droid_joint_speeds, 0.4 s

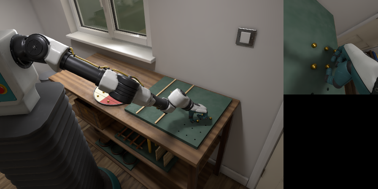R joints -34 59 52 22 -25 77, 87 -811 30, -18 -12 -98, 34 -94 5, 10, tips 18 29 107, 17 65 108, 7 43 74, -10 40 66, -22 39 60. Torso joints 460. Base. Camera -663 -584 814, 79 7 -60, 0 -99 -11

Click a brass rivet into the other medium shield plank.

[0.14, -0.07, -0.11, -0.02, 0.02, -0.12, 0.90, 0.000, 0.000, 0.000, 0.000, 0.000, 0.000, 0.000, 0.000, 0.000, 0.000, 0.000, 0.000, 0.000, 0.000, 0.000, 0.000, 0.000, 0.000, 0.000]
